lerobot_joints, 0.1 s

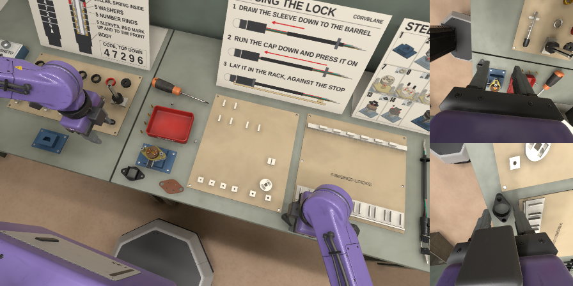R joints 140 104 30 126 -71 -105 -33, 363 -395 36, 0 1 -100, 100 7 0, 51. L joints 153 29 28 128 -35 -59 -16, 388 171 136, 0 0 -100, 100 8 0, 51. Torso joints 708. Base. Camera 218 -217 787, 34 13 -93, 34 -94 0
{"right_j1.pos": 140.3, "right_j2.pos": 103.5, "right_j3.pos": 29.8, "right_j4.pos": 125.8, "right_j5.pos": -70.7, "right_j6.pos": -105.5, "right_j7.pos": -32.5, "right_grip.pos": 54, "left_j1.pos": 153.2, "left_j2.pos": 28.6, "left_j3.pos": 27.9, "left_j4.pos": 128.3, "left_j5.pos": -34.6, "left_j6.pos": -58.7, "left_j7.pos": -15.8, "left_grip.pos": 54, "t1.pos": 708.1, "forward.pos": 0.0, "left.pos": 0.0, "turn_left.pos": 0.0}

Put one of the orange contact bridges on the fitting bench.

{"right_j1.pos": 142.4, "right_j2.pos": 102.5, "right_j3.pos": 36.1, "right_j4.pos": 124.7, "right_j5.pos": -54.2, "right_j6.pos": -108.4, "right_j7.pos": -32.2, "right_grip.pos": 54, "left_j1.pos": 146.3, "left_j2.pos": 18.4, "left_j3.pos": 34.8, "left_j4.pos": 123.4, "left_j5.pos": -33.0, "left_j6.pos": -54.3, "left_j7.pos": -11.7, "left_grip.pos": 27, "t1.pos": 708.1, "forward.pos": 0.1, "left.pos": 0.1, "turn_left.pos": 0.0}
